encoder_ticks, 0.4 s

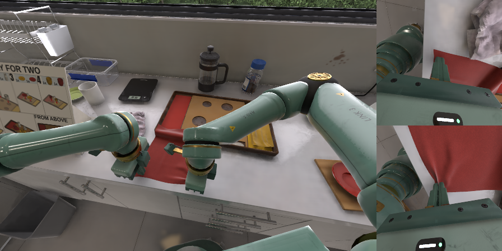R joints 94 27 -102 132 -134 100 11, 320 -77 13, 0 0 -100, 90 -43 0, 2. L joints 83 32 -87 121 112 -113 10, 391 96 17, 0 0 -100, 91 -42 0, 0. Torso joints 272. Base. Head -12 48. Camera 170 -16 455, 65 -14 -74, -21 -98 0
3120,2356,889,3548,520,3183,2172,2,2996,2414,1063,3423,3321,764,2163,0,272,0,0,2048,1911,2594

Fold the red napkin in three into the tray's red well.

3118,2356,888,3547,518,3182,2171,1,3010,2406,1066,3412,3338,760,2162,24,272,0,0,2048,1913,2594
